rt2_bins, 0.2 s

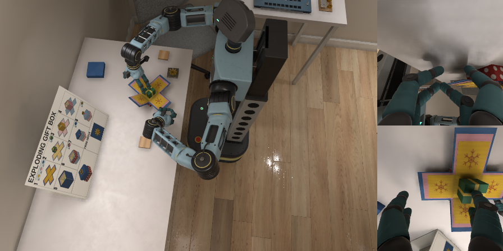R 484 82 890, 3 7 -100, -82 57 1, 112, tips 19 -67 131, 19 66 132, -19 66 131, -19 -66 131. L 307 205 834, -21 -68 -70, 95 -30 0, 36, tips 19 52 131, 19 -1 126, -19 -6 129, -19 6 129. Base. Camera 171 764 2118, 2 -37 -93, -99 -12 2

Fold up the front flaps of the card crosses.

0 128 128 128 128 128 128 0 128 128 128 128 128 128 128 128 128 128 128 128 125 124 131 128 128 128 171 128 128 128 128 128 128 128 128 128 128 128 128 128 128 128
